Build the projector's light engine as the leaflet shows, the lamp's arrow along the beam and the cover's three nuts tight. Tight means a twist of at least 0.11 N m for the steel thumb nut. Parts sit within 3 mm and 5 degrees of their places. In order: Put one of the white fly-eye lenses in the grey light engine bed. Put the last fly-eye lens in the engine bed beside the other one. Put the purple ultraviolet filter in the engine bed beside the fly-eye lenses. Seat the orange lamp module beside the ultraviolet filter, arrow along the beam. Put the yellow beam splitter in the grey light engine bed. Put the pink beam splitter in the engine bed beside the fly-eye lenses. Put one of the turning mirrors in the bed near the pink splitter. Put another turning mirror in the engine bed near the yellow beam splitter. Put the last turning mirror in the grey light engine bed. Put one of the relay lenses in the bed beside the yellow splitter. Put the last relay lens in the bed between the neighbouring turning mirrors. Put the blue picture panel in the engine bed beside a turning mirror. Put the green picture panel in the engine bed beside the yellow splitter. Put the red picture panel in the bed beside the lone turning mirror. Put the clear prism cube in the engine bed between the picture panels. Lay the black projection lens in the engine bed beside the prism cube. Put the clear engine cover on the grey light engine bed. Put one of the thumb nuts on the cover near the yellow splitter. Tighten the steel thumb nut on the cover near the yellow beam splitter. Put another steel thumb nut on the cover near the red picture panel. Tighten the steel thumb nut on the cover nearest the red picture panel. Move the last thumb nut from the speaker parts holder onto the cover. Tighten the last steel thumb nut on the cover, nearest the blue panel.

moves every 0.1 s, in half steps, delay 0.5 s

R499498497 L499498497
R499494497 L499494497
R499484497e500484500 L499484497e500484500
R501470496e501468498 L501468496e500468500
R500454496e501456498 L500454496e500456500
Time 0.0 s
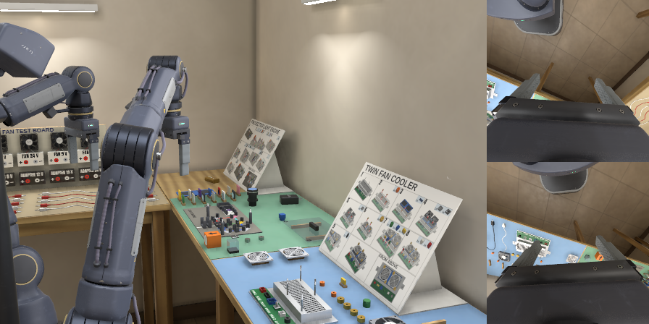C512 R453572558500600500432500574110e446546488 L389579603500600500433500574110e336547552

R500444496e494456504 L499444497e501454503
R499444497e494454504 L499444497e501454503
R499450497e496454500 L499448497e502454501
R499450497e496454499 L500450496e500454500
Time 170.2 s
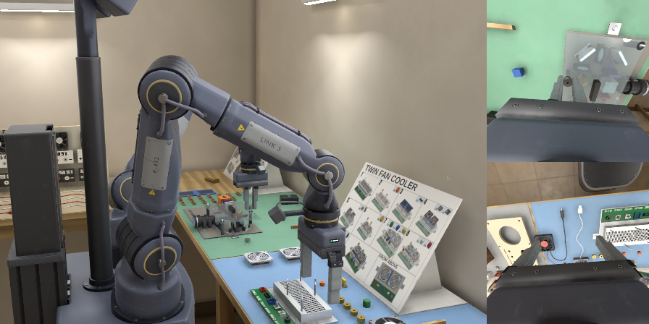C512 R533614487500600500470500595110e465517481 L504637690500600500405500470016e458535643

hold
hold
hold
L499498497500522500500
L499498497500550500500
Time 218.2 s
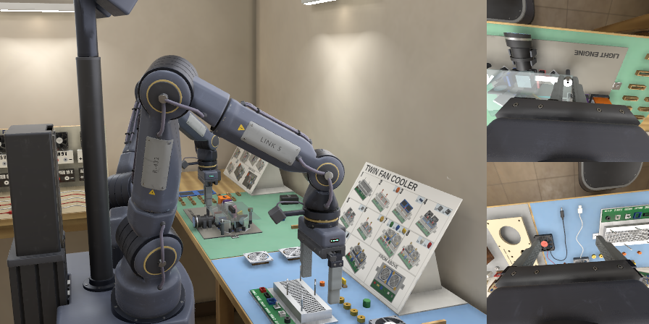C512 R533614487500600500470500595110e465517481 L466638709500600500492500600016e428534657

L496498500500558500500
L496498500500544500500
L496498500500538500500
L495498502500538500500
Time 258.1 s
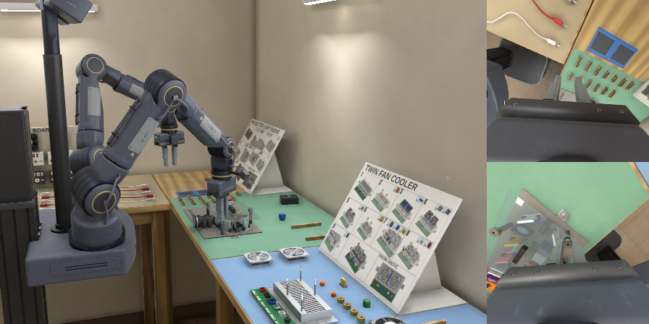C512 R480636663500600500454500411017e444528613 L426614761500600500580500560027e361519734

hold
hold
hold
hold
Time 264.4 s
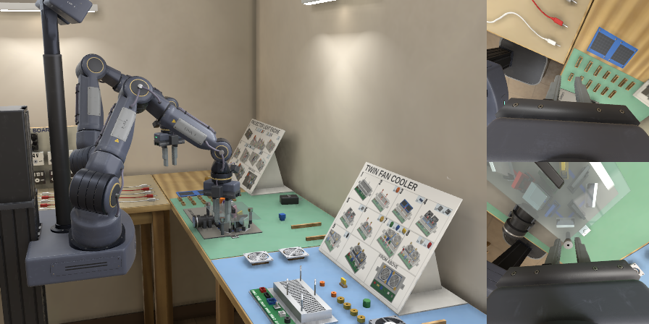C512 R480638663500600500596500471027e415535658 L426614761500600500580500560027e361519734

R499498497500440500500
R498500499500458500500
R498498499500462500500
R499498497500462500500
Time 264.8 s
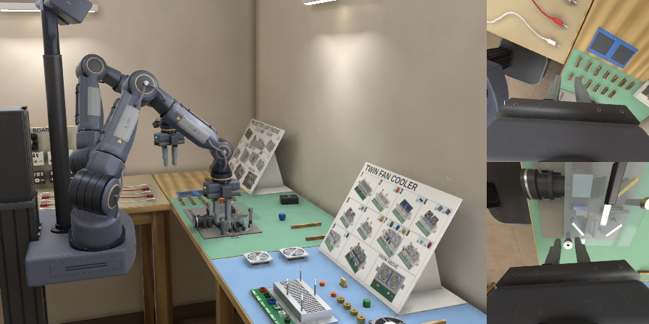C512 R480638663500600500586500551027e420530649 L426614761500600500580500560027e361519734

R499498497500456500500
R499500497500432500500
R499500497500404500500
R499498497500384500500e528494464
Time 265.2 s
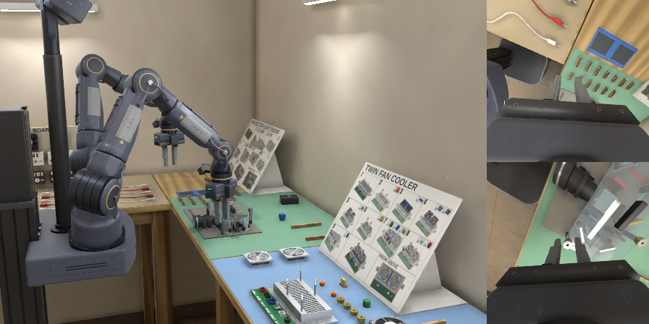C512 R480638663500600500557500582027e424528643 L426614761500600500580500560027e361519734

R499498497500382500500
R499498497500382500500
R499500497500382500500
R499500497500382500500
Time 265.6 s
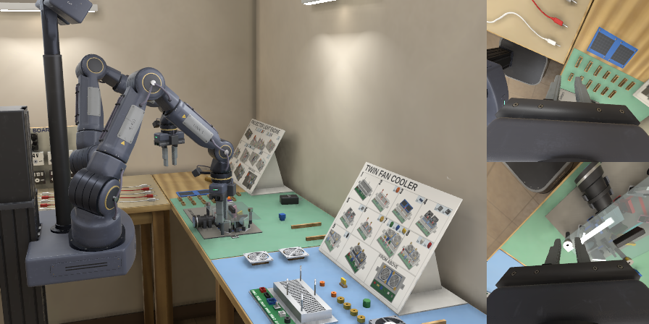C512 R480638663500600500519500598027e426527639 L426614761500600500580500560027e361519734

R498498499500382500500
R499498497500382500500
R499498497500384500500e523506472
R501498498500382500500
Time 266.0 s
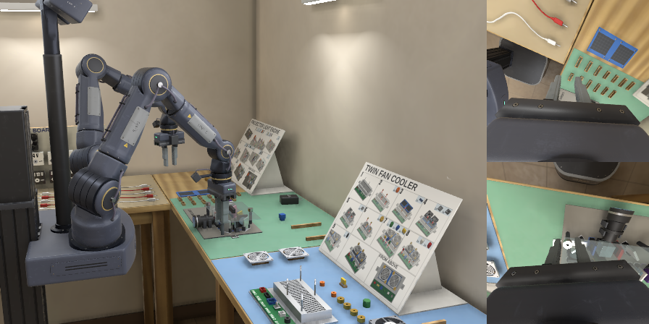C512 R480638663500600500440500580027e432525631 L426614761500600500580500560027e361519734

R500498500500384500500
R498500499500382500500
R497500497500382500500
R499500497500382500500
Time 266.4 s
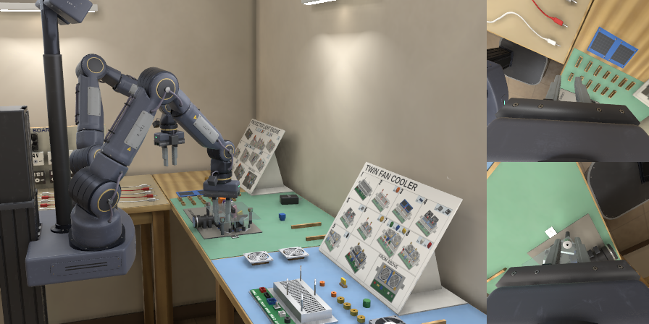C512 R480638663500600500400500508027e438526623 L426614761500600500580500560027e361519734

R499498497501384498500
R498498499501384498500
R498498499500386500473
R500500500500404500500e516512485
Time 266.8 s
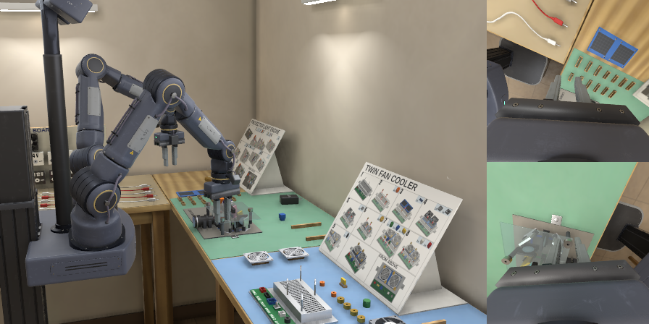C512 R480638663500600500427500432027e443528617 L426614761500600500580500560027e361519734

R499500497500430500500
R498500499500462500500
R498498499500486500500
hold
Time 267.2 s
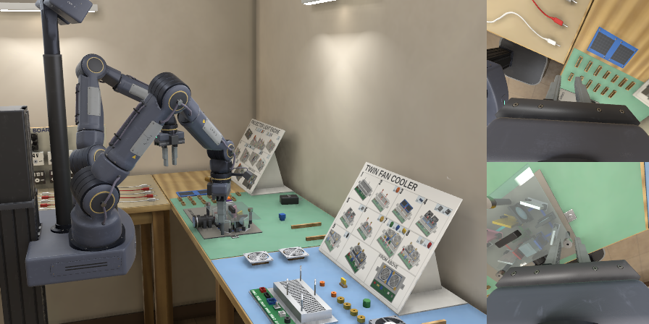C512 R480638663500600500501500400027e447530611 L426614761500600500580500560027e361519734

hold
hold
hold
R498498499500524500500
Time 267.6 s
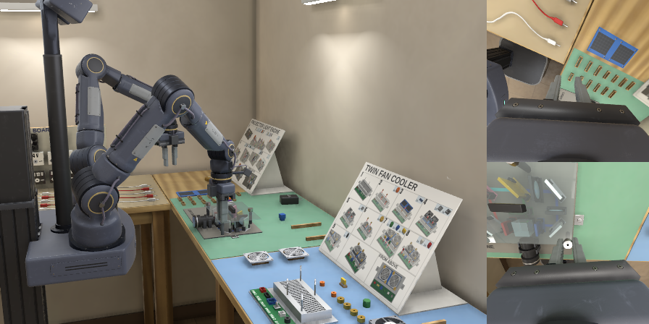C512 R480638663500600500543500410016e450532608 L426614761500600500580500560027e361519734

R498498499500550500500
R498498499500582500500
R498498499500604500500
R498498499500616500500
R498498499500618500500
R498498499500620500500
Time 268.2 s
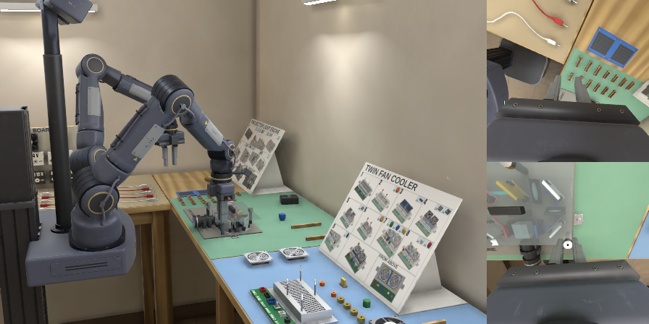C512 R480638663500600500533500405016e450532608 L426614761500600500580500560027e361519734

R498500499501618498500e473488533
R498500499501618498500
R498498499500618500500
R498498499502618501500
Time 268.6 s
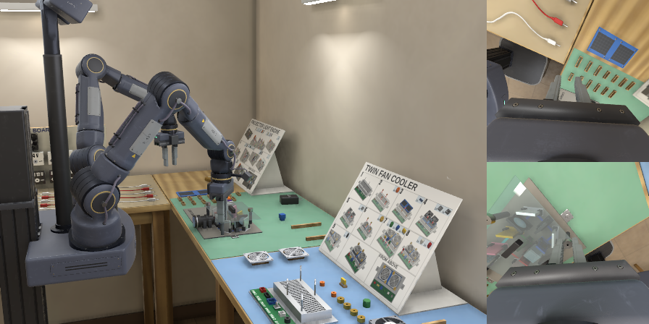C512 R480638663500600500462500408016e446530612 L426614761500600500580500560027e361519734

R498500499502618501500
R498500499500618500500e473494539
R498500499500618500500
R498498499500618500500
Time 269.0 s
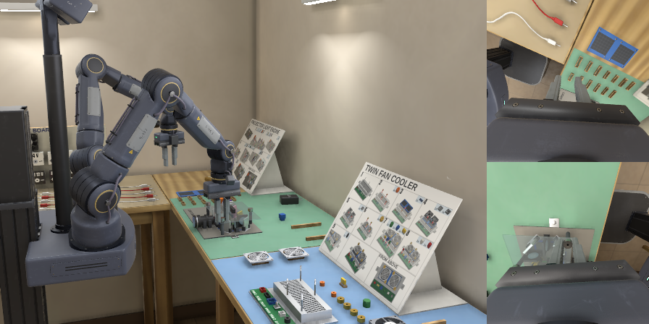C512 R480638663500600500403500477016e440527620 L426614761500600500580500560027e361519734

R498498499500618500500
R498500499500616500500
R498500499500618500500
R498500499500618500500e468506546
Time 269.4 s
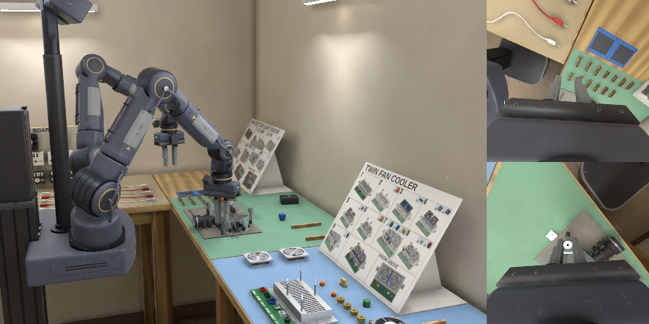C512 R480638663500600500412500548016e437526625 L426614761500600500580500560027e361519734

R498500499501616498500
R498500499501616498500
R498500499500614500500
R498498499500588500500
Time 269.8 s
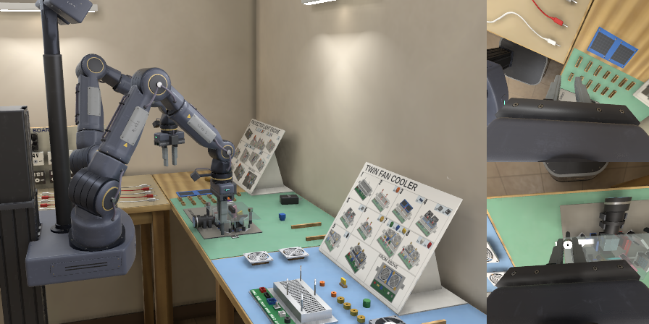C512 R480638663500600500488500599016e430526635 L426614761500600500580500560027e361519734

R498498499500556500500
R498498499500542500500
R498498499502540501500
R498498499502538501500
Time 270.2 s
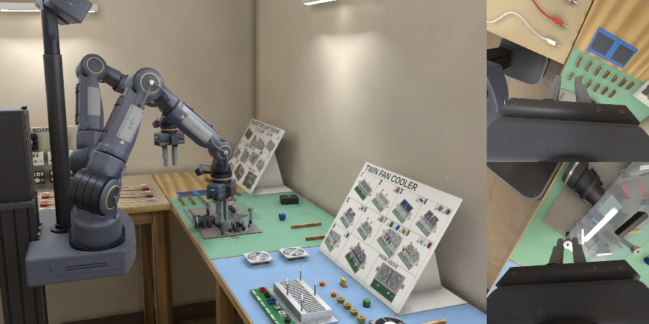C512 R480638663500600500557500582016e425527642 L426614761500600500580500560027e361519734

R498498499500542500500
R498500499500568500500e479516533
R498500499500598500500
R498500499500614500500
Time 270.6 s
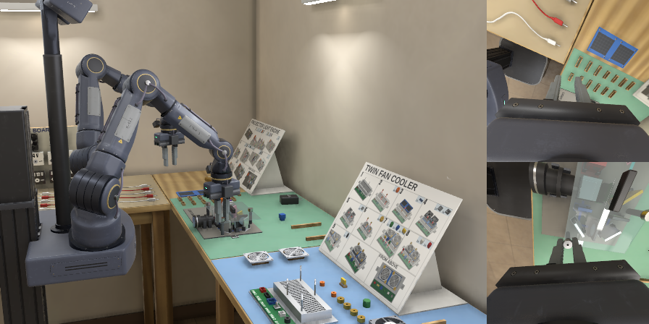C512 R480638663500600500586500552016e422529647 L426614761500600500580500560027e361519734

R498500499500618500500
R498500499500618500500
R498500499500614500515
R497500497500594500511
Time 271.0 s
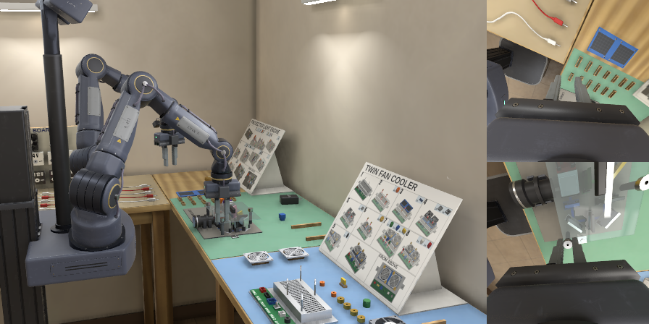C512 R480638663500600500599500513016e419531651 L426614761500600500580500560027e361519734

R497500497500566500500e484524526
R497498497500514500500
R496498499500470500500
R497498497500454500500
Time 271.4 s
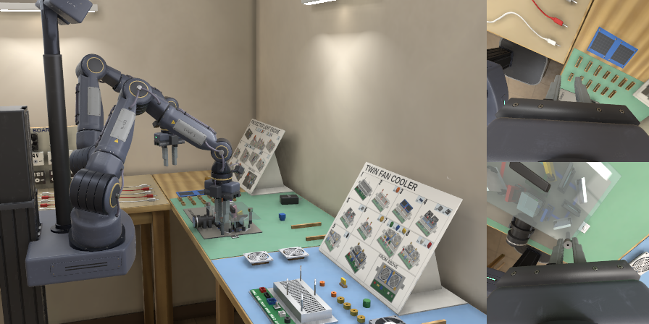C512 R480638663500600500576500435016e414537660 L426614761500600500580500560027e361519734

R500500496500456500500
R500500496500460500500
R499498497500460500500
R499498497500460500500
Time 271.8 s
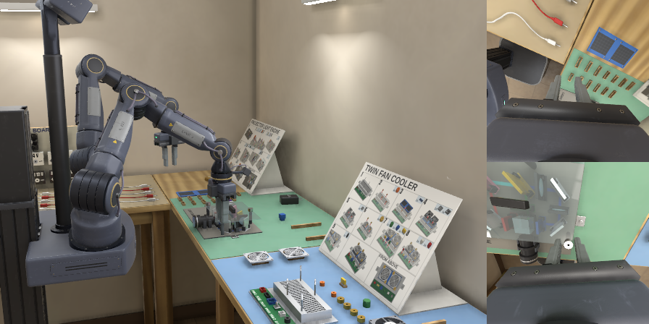C512 R480638663500600500552500414031e412541665 L426614761500600500580500560027e361519734

R499498497500456500500
R499500497500430500500
R499500497500402500500
R499498497500388500500e523476462
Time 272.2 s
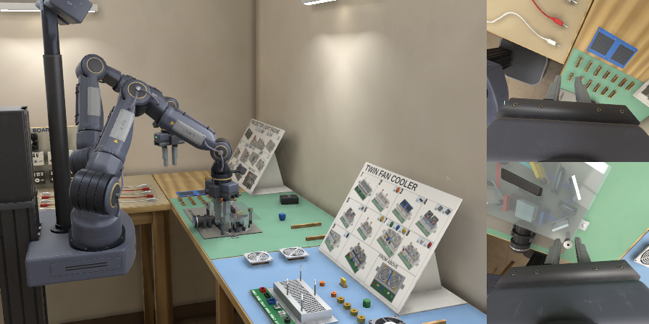C512 R480638663500600500575500434027e413538662 L426614761500600500580500560027e361519734

R501498498500388500500
R498498499500412500500
R499498497500442500500
R499498497500458500500
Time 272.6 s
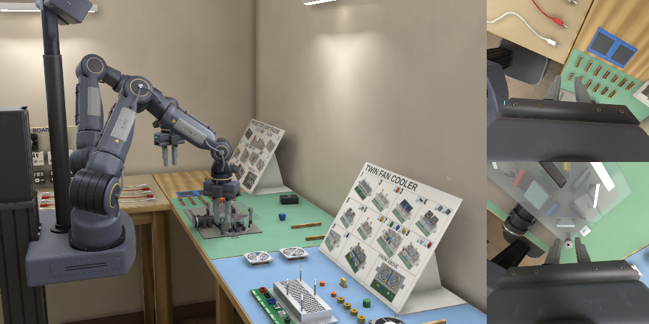C512 R480638663500600500596500471027e415535658 L426614761500600500580500560027e361519734

R499498497500462500500
R499500497500462500500
R499500497502456501500
R499498497500432500500
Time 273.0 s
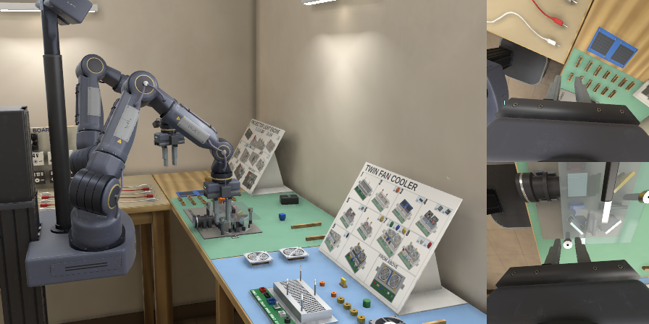C512 R480638663500600500590500543027e420530649 L426614761500600500580500560027e361519734

R499498497500402500500
R499498497500386500500e527490463
R499498497500382500500
R498498499500380500500
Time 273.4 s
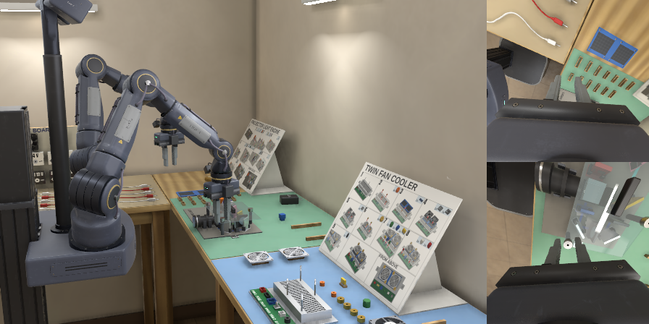C512 R480638663500600500574500567027e423529645 L426614761500600500580500560027e361519734

R498500499500382500500
R501500498500382500500
R499498497500382500500
R499498497500382500500
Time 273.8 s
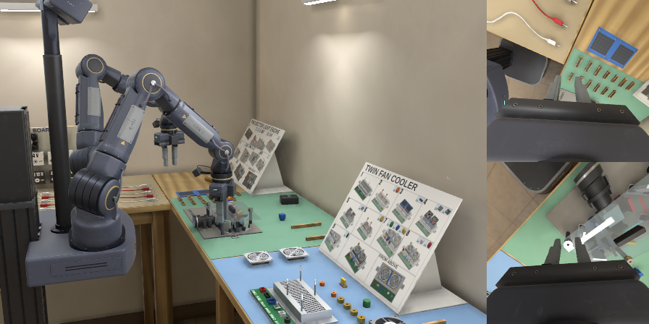C512 R480638663500600500509500600027e428526638 L426614761500600500580500560027e361519734

R499498497500384500500
R499500497500382500500e526504471
R498498499500384500500
R498498499500382500500
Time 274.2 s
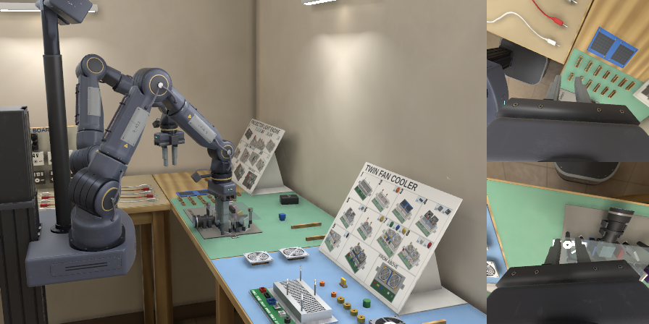C512 R480638663500600500431500573027e434526629 L426614761500600500580500560027e361519734

R499498497500380500500
R499500497500382500500
R499500497500384500500
R498500499500382500500
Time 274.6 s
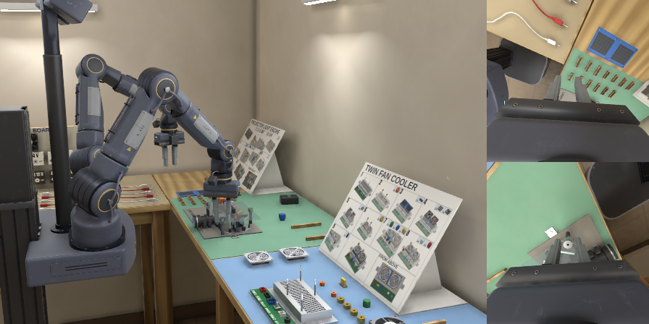C512 R480638663500600500400500509027e438526623 L426614761500600500580500560027e361519734

R501498498500382500500
R499498497500382500500e519512477
R499498497500386500473
R498500499500406500500
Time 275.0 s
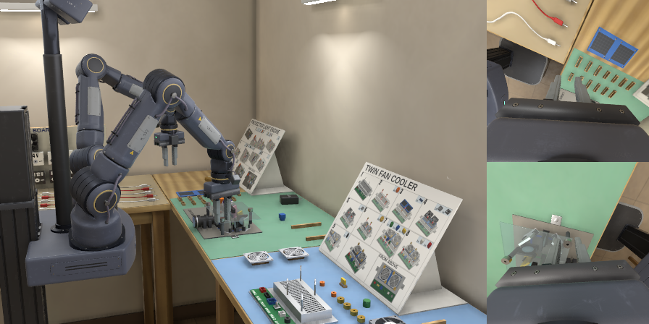C512 R480638663500600500427500432027e443528617 L426614761500600500580500560027e361519734

R498500499500432500500
R498500499500462500500
hold
hold
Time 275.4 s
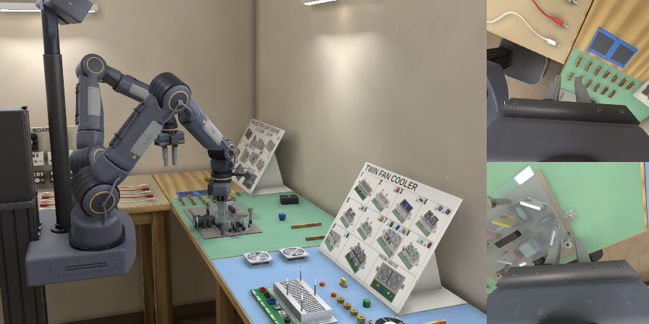C512 R480638663500600500501500400027e448530611 L426614761500600500580500560027e361519734

hold
hold
hold
R498498499502522501500
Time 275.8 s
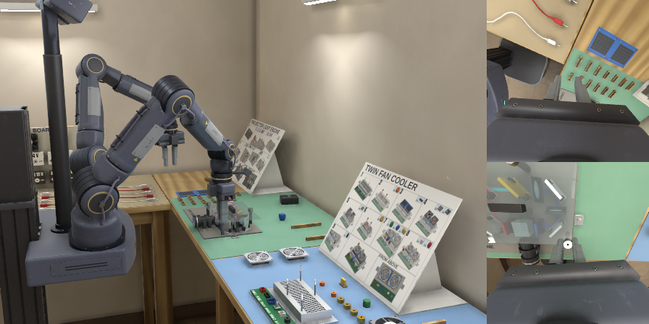C512 R480638663500600500543499410016e450532608 L426614761500600500580500560027e361519734

R498500499502550501500
R498500499500582500500
R498500499500604500500
R498500499501616498500
R498500499501620498500
R498500499500618500500e473486533
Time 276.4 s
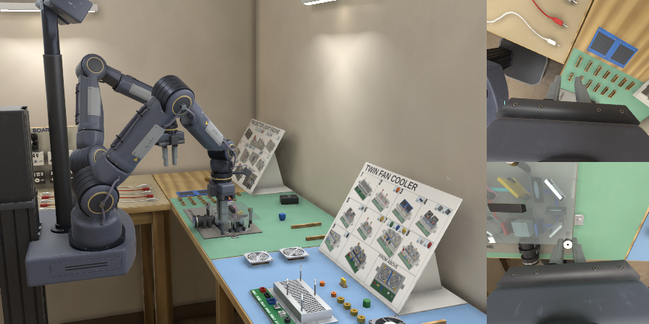C512 R480638663500600500538500408016e450532608 L426614761500600500580500560027e361519734

R498500499500620500500
R498500499500616500500
R498500499500618500500
R498500499500616500500
